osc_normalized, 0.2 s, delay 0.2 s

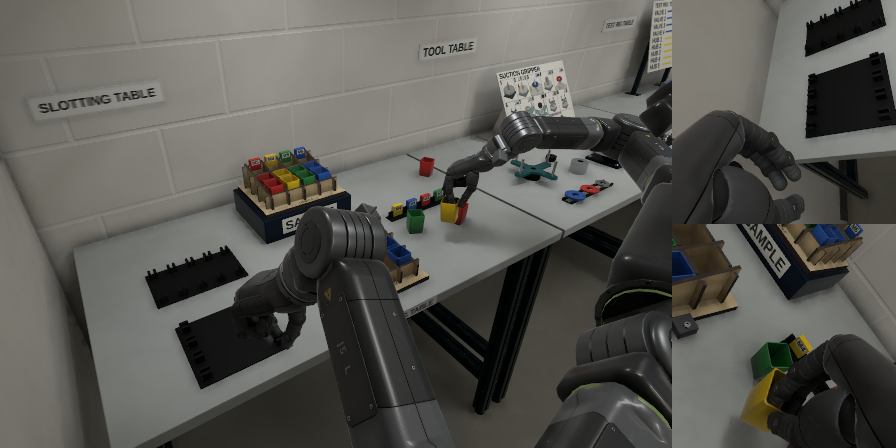R 471 -219 117, 1 1 -100, 98 21 1, 0, tips 14 41 124, 23 53 126, 6 55 125, -10 40 60, -21 40 54. L 410 426 203, 0 0 -100, -98 -21 0, 10, tips 15 -34 125, 24 -59 125, 6 -59 126, -10 -40 66, -21 -39 60. Base. Camera 79 675 634, 57 -63 -53, -75 -66 -1

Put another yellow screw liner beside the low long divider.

[0.030, 0.285, 0.055, -0.001, -0.022, -0.109, 1.00, 0.000, 0.000, 0.000, 0.000, 0.000, 0.000, 0.000, 0.000, 0.000, 0.000, 0.000, 0.000, -0.002, 0.006, -0.004, 0.000, 0.002, -0.001, 0.000, 0.000, 0.000, 0.81, 0.000, 0.000, 0.000, 0.000, 0.000, 0.000, 0.000, 0.000, 0.000, 0.000, 0.000, 0.000, 0.000, 0.000, 0.000, 0.000, 0.000, 0.000]
